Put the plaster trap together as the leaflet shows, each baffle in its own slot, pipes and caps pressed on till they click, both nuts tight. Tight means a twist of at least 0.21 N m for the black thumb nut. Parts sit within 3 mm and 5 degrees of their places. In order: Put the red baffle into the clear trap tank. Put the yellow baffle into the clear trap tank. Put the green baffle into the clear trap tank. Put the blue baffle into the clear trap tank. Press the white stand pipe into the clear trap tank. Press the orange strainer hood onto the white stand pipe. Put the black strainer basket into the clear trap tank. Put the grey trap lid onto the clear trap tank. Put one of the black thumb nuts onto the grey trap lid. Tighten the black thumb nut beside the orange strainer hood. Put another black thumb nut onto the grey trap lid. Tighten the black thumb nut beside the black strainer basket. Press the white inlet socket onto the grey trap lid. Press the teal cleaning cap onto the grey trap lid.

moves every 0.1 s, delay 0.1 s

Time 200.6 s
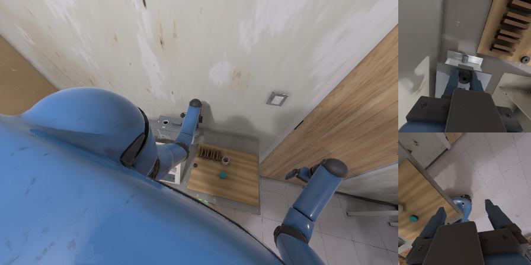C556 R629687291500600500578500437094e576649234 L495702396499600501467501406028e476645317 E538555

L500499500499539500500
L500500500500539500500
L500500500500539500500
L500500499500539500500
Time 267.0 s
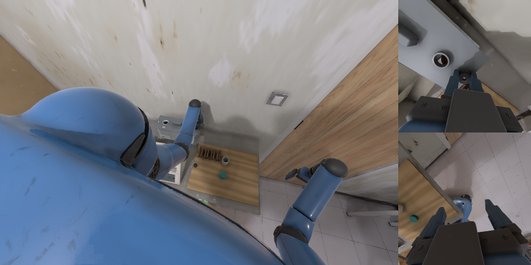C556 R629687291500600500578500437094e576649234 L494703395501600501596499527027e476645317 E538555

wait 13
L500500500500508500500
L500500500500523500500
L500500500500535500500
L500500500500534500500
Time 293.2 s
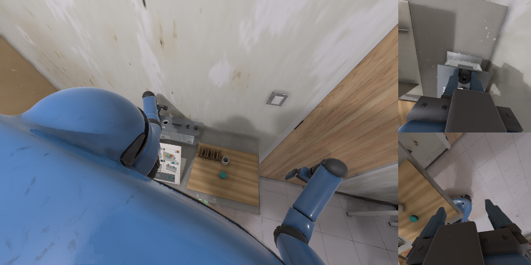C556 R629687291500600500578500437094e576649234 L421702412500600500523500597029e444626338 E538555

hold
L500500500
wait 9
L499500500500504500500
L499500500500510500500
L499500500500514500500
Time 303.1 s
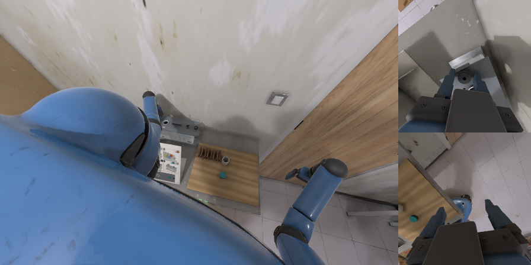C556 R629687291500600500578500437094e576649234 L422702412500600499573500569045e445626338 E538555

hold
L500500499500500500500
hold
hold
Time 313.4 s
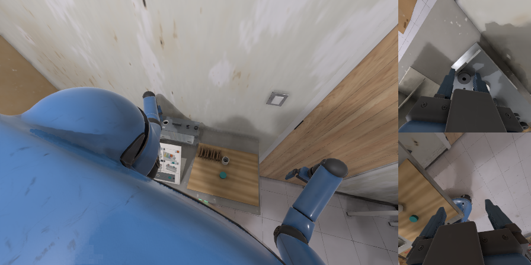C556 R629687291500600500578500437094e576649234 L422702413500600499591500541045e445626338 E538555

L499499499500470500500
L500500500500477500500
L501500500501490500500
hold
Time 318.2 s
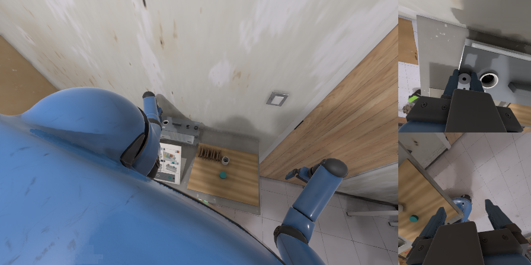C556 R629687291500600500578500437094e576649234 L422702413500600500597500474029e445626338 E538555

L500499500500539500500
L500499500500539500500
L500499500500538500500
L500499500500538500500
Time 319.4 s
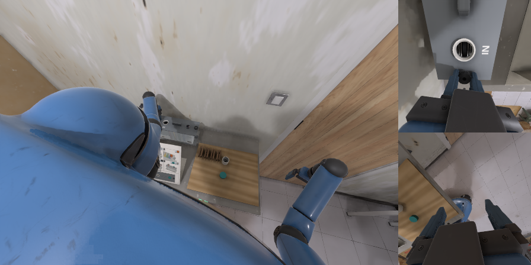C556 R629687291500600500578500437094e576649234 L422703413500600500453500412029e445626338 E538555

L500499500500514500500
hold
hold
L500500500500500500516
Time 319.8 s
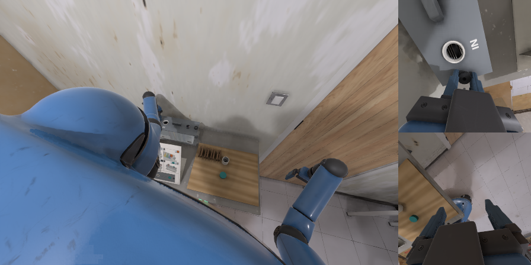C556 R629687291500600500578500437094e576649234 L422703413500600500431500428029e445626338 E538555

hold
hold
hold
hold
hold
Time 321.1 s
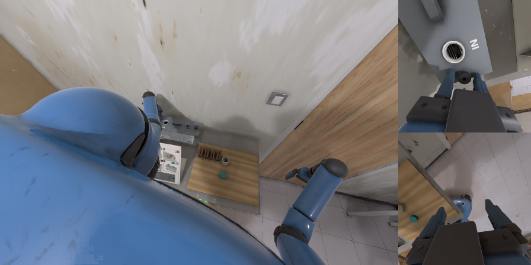C556 R629687291500600500578500437094e576649234 L422703413500600500430500428045e445626338 E538555

L500500500500493500500
L500500500500481500500
L500499500500473500500
L500499500500470500500
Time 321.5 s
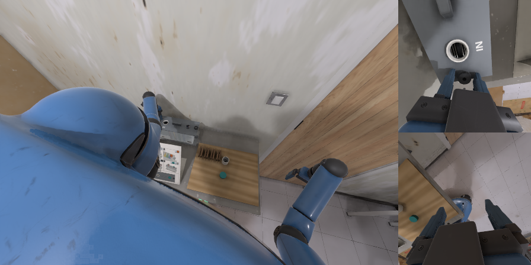C556 R629687291500600500578500437094e576649234 L422703413500600500446500416045e445626338 E538555

L500500500500470500500
L500500500500470500500
L500499499500470500500
L500499499500470500500
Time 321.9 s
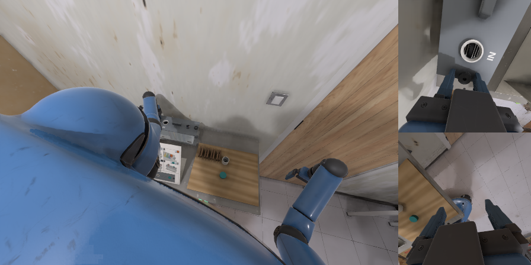C556 R629687291500600500578500437094e576649234 L422703413500600500490500401045e445626338 E538555

L500500499500470500500
L500500500500470500500
L499500500500470500500
L499500500500471500500
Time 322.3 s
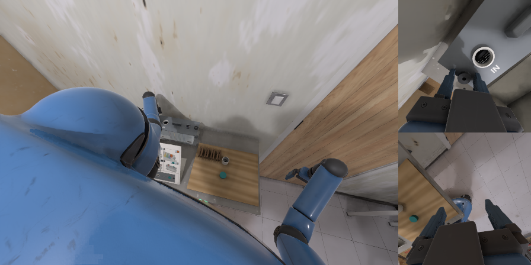C556 R629687291500600500578500437094e576649234 L422703413500600500541500409045e445626338 E538555

L500500500500471500500
L500499500500470500500
L500499500500470500500
L500499500500470500500
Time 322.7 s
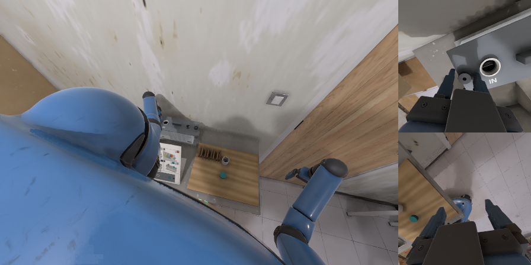C556 R629687291500600500578500437094e576649234 L422703413500600500573500432045e445626338 E538555

L501500500500470500500
L501500500500470500500
L500500499500470500500
L500499499500470500500
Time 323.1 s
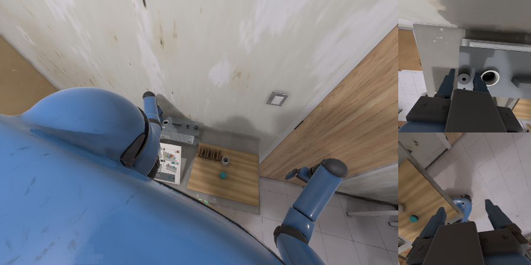C556 R629687291500600500578500437094e576649234 L422703413500600500596500472045e445626338 E538555

L500500500500470500500
L500500500500471500500
L499499499500471500500
L499499499500470500500
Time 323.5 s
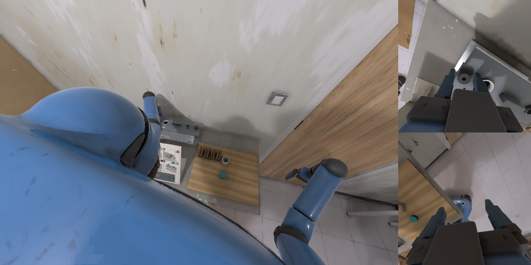C556 R629687291500600500578500437094e576649234 L422703413500600500598500518045e445626338 E538555

L500500500500470500500
L500500500500470500500
L500500500500470500500
L500500500500477500500
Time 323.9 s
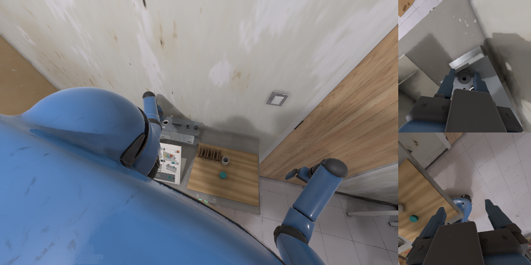C556 R629687291500600500578500437094e576649234 L422703413500600500580500561045e445626338 E538555

L500499500500490500500
L500499500500498500500
hold
hold
hold
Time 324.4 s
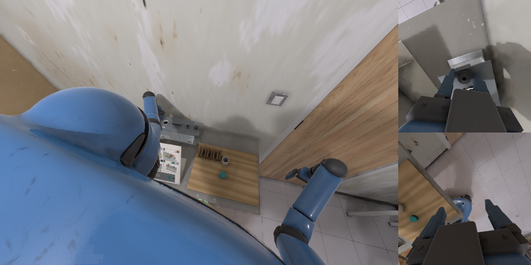C556 R629687291500600500578500437094e576649234 L422703413500600500570500572045e445626338 E538555

hold
hold
L500500500500500500496
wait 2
L500499499501500500496
hold
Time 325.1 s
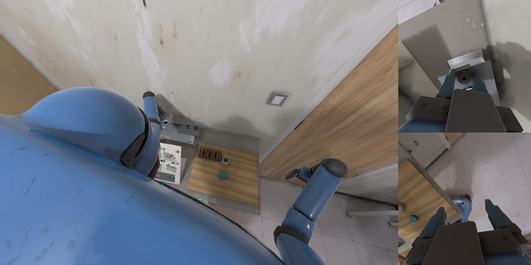C556 R629687291500600500578500437094e576649234 L422703413500600500570500572036e445626338 E538555

L500500499500500500496
hold
L500500500500500500496
L500500500
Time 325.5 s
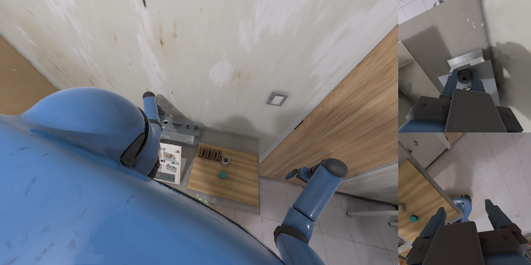C556 R629687291500600500578500437094e576649234 L422702413500600500570500572029e445627338 E538555

L500500500500500500496
hold
L500500500500500500496
L500500500500500500505
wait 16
L500500500500509500500
L500500500500525500500
L500500500500535500500
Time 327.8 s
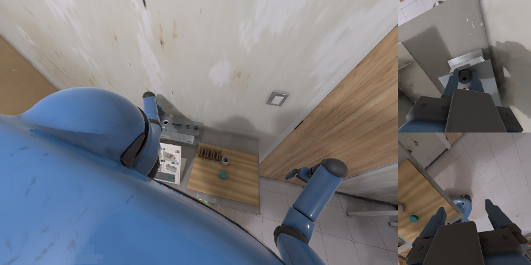C556 R629687291500600500578500437094e576649234 L422702413500600500573500568029e445627338 E538555

L500500500500538500500
L500500500500539500500
L500500500500539500500
L500500500500538500500
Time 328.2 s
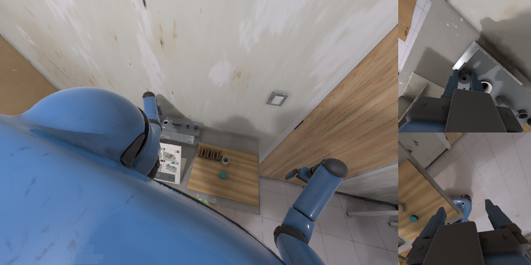C556 R629687291500600500578500437094e576649234 L422703413500600500598500517029e445627338 E538555

L499500500500538500500
L499500500500539500500
L500500500500539500500
L500500500500539500500
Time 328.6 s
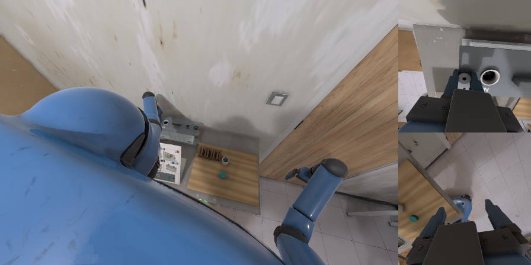C556 R629687291500600500578500437094e576649234 L421703413500600500591500459029e444626338 E538555

L500500500500539500500
L500500500500538500500
L500500500500538500500
L500500500500539500500
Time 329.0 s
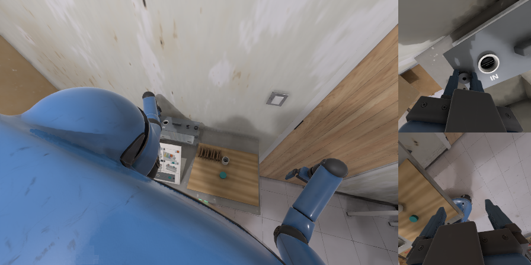C556 R629687291500600500578500437094e576649234 L422703413500600500552500415029e444626338 E538555

L500500500500539500500
L500500500500538500500
L500500500500538500500
L500500500500539500500
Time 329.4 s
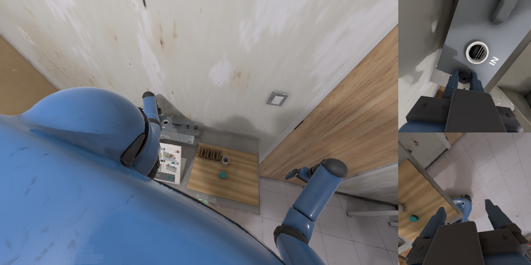C556 R629687291500600500578500437094e576649234 L422703413500600500488500401029e444626338 E538555

L500500500500539500500
L500500500500539500500
L500500500500530500500
L500500500500513500500
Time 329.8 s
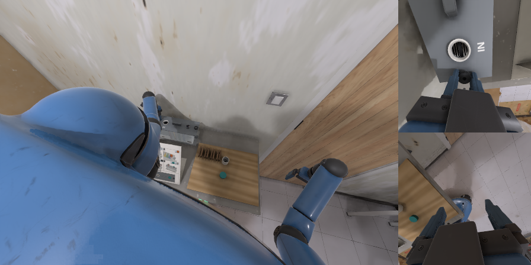C556 R629687291500600500578500437094e576649234 L422703413500600500440500420029e444626339 E538555

L500500500500503500500
hold
hold
L500500500500500500516
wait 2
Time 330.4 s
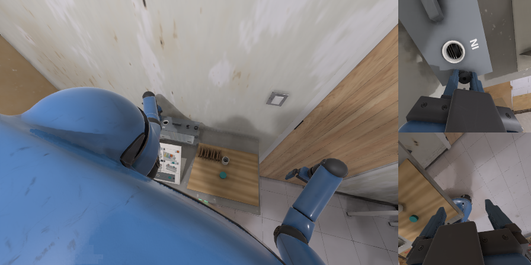C556 R629687291500600500578500437094e576649234 L422703413500600500430500428029e444625339 E538555

hold
hold
hold
hold
hold
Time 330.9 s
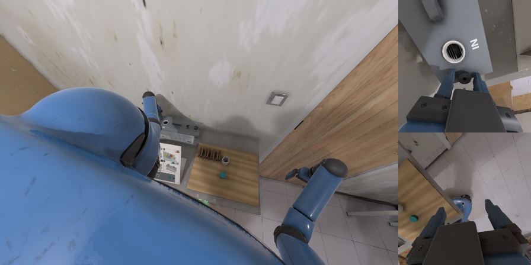C556 R629687291500600500578500437094e576649234 L422703413500600500430500428045e444625338 E538555

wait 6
L500499500500493500500
L500499500500481500500
L500500499500473500500
L500500499500470500500
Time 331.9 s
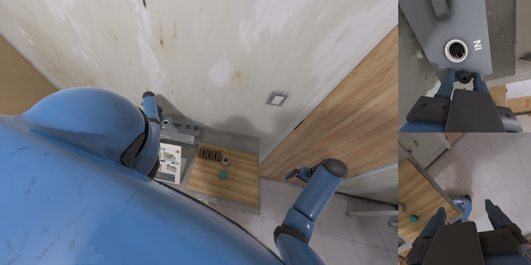C556 R629687291500600500578500437094e576649234 L422703413500600500441500419045e444625339 E538555

L500500500500470500500
L500500500500470500500
L500499500500470500500
L500499500500470500500
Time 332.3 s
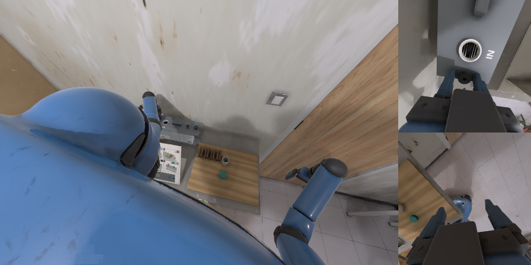C556 R629687291500600500578500437094e576649234 L422703413500600500483500401045e444626338 E538555

L500500500500470500500
L500500499500470500500
L500500499500470500500
L500500499500470500500
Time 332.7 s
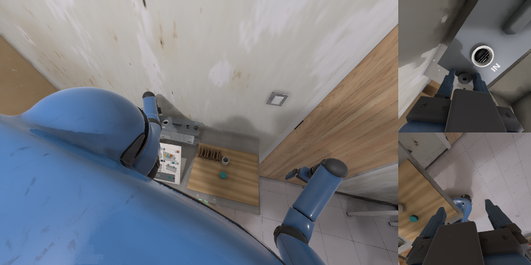C556 R629687291500600500578500437094e576649234 L422703413500600500530500405045e444626338 E538555

L500499500500470500500
L500499500500471500500
L500500500500471500500
L500500500500470500500
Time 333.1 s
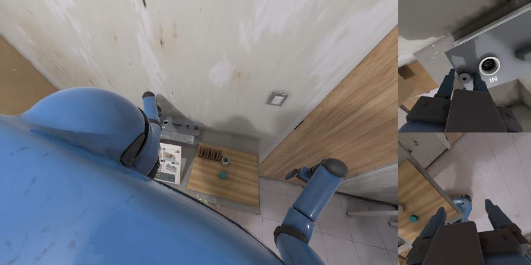C556 R629687291500600500578500437094e576649234 L422702413500600500569500428045e445626338 E538555

L500500500500470500500
L500500500500470500500
L500500499500470500500
L500499499500470500500
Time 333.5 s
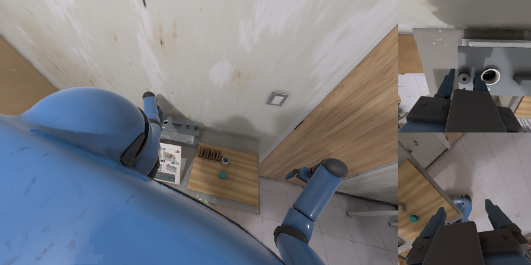C556 R629687291500600500578500437094e576649234 L422703413500600500594500467045e445626338 E538555

L500499499500470500500
L500500500500470500500
L500500500500471500500
L500499500500471500500
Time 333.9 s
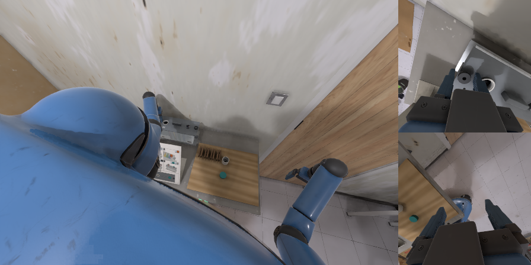C556 R629687291500600500578500437094e576649234 L422703413500600500598500519045e445627338 E538555

L500500500500470500500
L500500500500470500500
L500499500500470500500
L500499500500477500500
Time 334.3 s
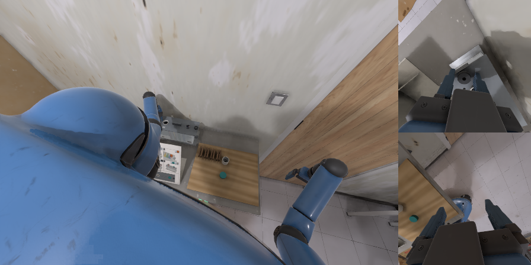C556 R629687291500600500578500437094e576649234 L422703413500600500583500556045e445626338 E538555

L499500499500490500500
hold
hold
hold
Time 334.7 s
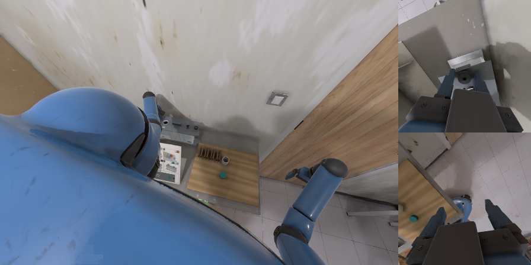C556 R629687291500600500578500437094e576649234 L421703412500600500570500572045e445626338 E538555

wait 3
L501500500500500500496
hold
L500499500
hold
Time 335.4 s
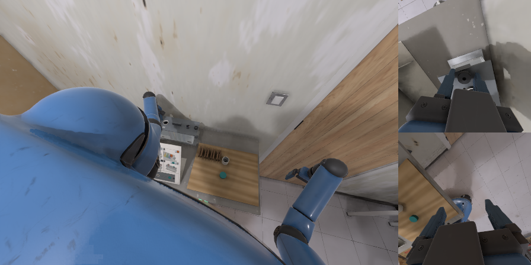C556 R629687291500600500578500437094e576649234 L422703412500600500570500572042e445626338 E538555

L500499500500500500496
L500500500
L500500500500500500496
hold
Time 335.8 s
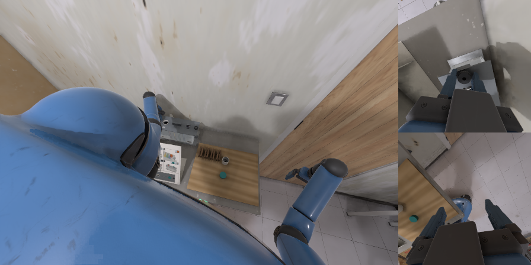C556 R629687291500600500578500437094e576649234 L422703413500600500570500572033e445626338 E538555

L500499500500500500496
hold
L500500500501500500496
hold
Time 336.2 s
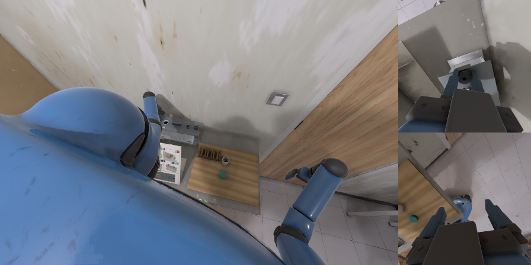C556 R629687291500600500578500437094e576649234 L422703413500600500570500572029e445627338 E538555

L500499500500500500496
L500499500500500500505
hold
hold
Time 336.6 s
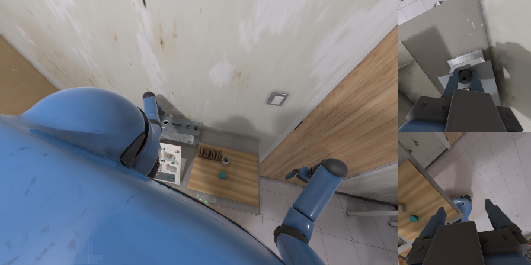C556 R629687291500600500578500437094e576649234 L422703412500600500570500571029e445627337 E538555

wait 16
L500500500500508500500
L500500500500524500500
L500500500500535500500
L500500500500539500500
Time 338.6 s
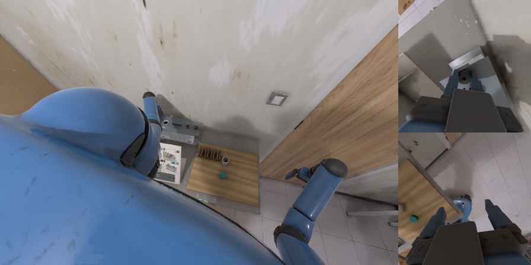C556 R629687291500600500578500437094e576649234 L422703413500600501585500552029e445627338 E538555

L500500500500539500500
L500500500500539500500
L500500500500539500500
L500500500500538500500
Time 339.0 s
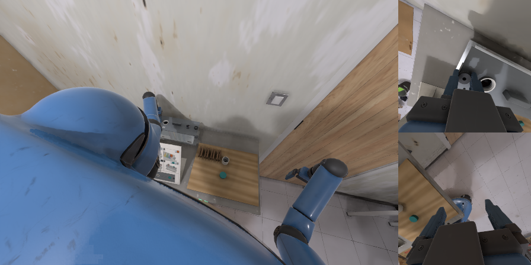C556 R629687291500600500578500437094e576649234 L422703413500600501600500495029e445627338 E538555

L500500500500538500500
L500500500500539500500
L500500500500539500500
L500500500500538500500
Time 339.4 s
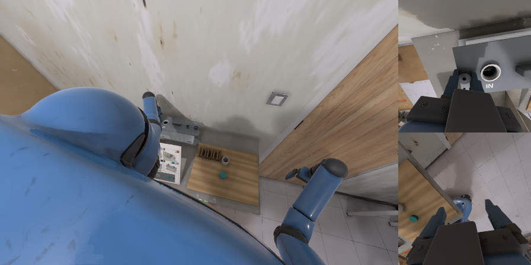C556 R629687291500600500578500437094e576649234 L422703413500600500575500434029e444626338 E538555

L500500500500538500500
L500500500500539500500
L500500500500539500500
L500500500500539500500
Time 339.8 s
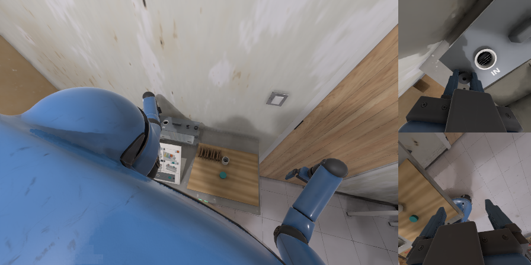C556 R629687291500600500578500437094e576649234 L422703413501600500525500403029e444626338 E538555

L500500500500539500500
L500500500500538500500
L500500500500538500500
L500500500500539500500
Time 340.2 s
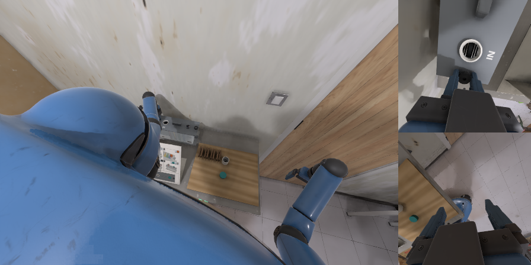C556 R629687291500600500578500437094e576649234 L422703413500600500466500406029e444626339 E538555

L500500500500539500500
L500500500500530500500
L500500500500514500500
hold
